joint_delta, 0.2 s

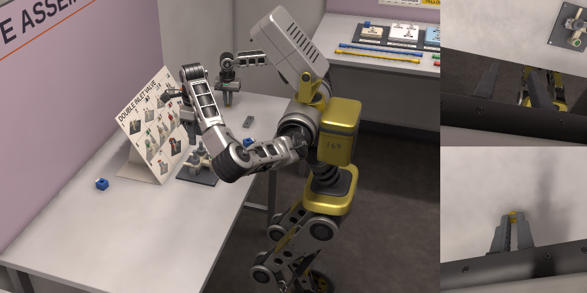R joints 76 63 -81 85 -96 86 103, 472 -393 22, -1 0 -100, 99 14 -1, 11. L joints 144 65 -104 109 -56 115 -130, 321 299 324, 0 0 -100, 1 -100 0, 44. Torso joints 382. Base. Camera -211 1453 1190, 30 -76 -58, -94 -35 -2

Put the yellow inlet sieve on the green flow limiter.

R531504488514512518483489 L502497501494503504499500 T497 B500500500
